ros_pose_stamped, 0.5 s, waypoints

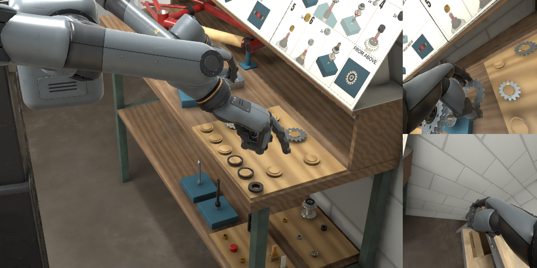R 378 -388 363, 9 -3 -100, 94 -34 9, 0, tips 35 77 95, 30 110 121, 6 40 65, -13 38 60. L 495 305 121, 0 2 -100, -90 -44 -1, 69, tips 17 -2 124, 27 -88 125, 6 -88 125, -13 -43 58. Base. Camera 53 -1368 1094, 19 81 -56, 97 -22 0
right_pose: {position: {x: 0.3779, y: -0.3883, z: 0.3631}, orientation: {x: 0.817, y: 0.574, z: 0.027, w: 0.036}}
right_gripper: {position: 0.0000}
right_thumb: {thumb_x: 0.0347, thumb_y: 0.0767, thumb_z: 0.0945}
right_index: {index_x: 0.0295, index_y: 0.1101, index_z: 0.1206}
right_middle: {middle_x: 0.0056, middle_y: 0.0399, middle_z: 0.0646}
right_ring: {ring_x: -0.0130, ring_y: 0.0376, ring_z: 0.0596}
left_pose: {position: {x: 0.4946, y: 0.3054, z: 0.1211}, orientation: {x: -0.848, y: 0.529, z: 0.004, w: 0.009}}
left_gripper: {position: 0.0692}
left_thumb: {thumb_x: 0.0170, thumb_y: -0.0021, thumb_z: 0.1237}
left_index: {index_x: 0.0273, index_y: -0.0878, index_z: 0.1246}
left_middle: {middle_x: 0.0056, middle_y: -0.0878, middle_z: 0.1245}
left_ring: {ring_x: -0.0135, ring_y: -0.0426, ring_z: 0.0580}
base: {forward: 0.0000, left: 0.0000, turn_left: 0.000}

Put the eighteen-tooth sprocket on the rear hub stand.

right_pose: {position: {x: 0.3777, y: -0.3883, z: 0.3632}, orientation: {x: 0.817, y: 0.574, z: 0.027, w: 0.036}}
right_thumb: {thumb_x: 0.0348, thumb_y: 0.0767, thumb_z: 0.0945}
right_index: {index_x: 0.0294, index_y: 0.1095, index_z: 0.1203}
right_middle: {middle_x: 0.0056, middle_y: 0.0399, middle_z: 0.0645}
right_ring: {ring_x: -0.0128, ring_y: 0.0376, ring_z: 0.0595}
left_pose: {position: {x: 0.4675, y: 0.3757, z: 0.1610}, orientation: {x: -0.789, y: 0.614, z: 0.011, w: 0.019}}
left_gripper: {position: 0.0545}
left_thumb: {thumb_x: 0.0168, thumb_y: -0.0088, thumb_z: 0.1246}
left_index: {index_x: 0.0273, index_y: -0.0843, index_z: 0.1247}
left_middle: {middle_x: 0.0056, middle_y: -0.0850, middle_z: 0.1244}
left_ring: {ring_x: -0.0134, ring_y: -0.0426, ring_z: 0.0579}
